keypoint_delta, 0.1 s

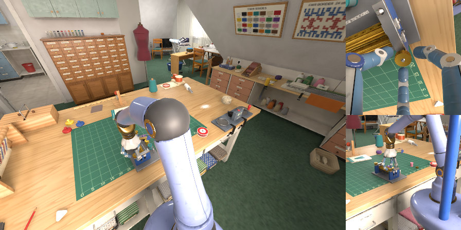R -205 581 423, 0 100 0, -30 0 -95, 36, tips 0 -26 147, 22 13 147, -23 13 147. Camera 689, 0 60 80, 100 0 0

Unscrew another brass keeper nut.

R500500501524501490476500507t500500500i500500500m500500500
